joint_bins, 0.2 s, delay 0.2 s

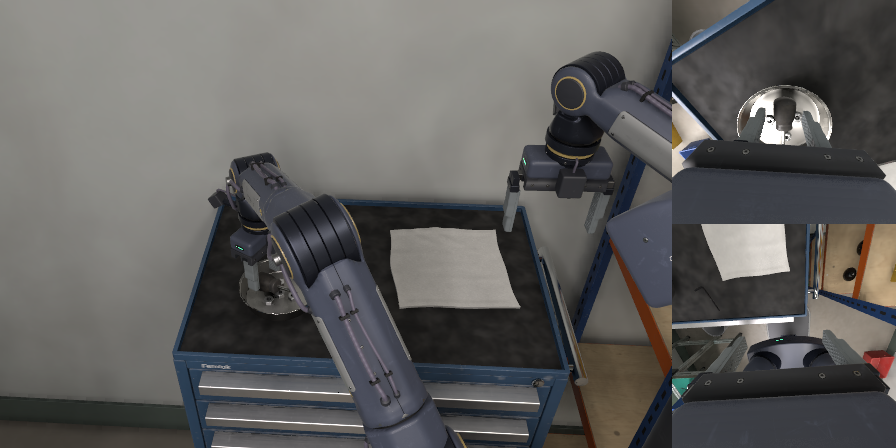R joints -53 28 -9 63 -10 103 42, 379 26 291, 0 0 -100, 3 -100 0, 110. L joints 19 29 -10 71 -14 71 35, 487 479 55, 0 0 -100, 87 -50 0, 52. Torso joints 529. Camera -370 301 891, 77 4 -64, 6 -100 1

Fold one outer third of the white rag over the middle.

132 128 132 135 125 119 107 218 124 122 133 134 124 130 107 114 128
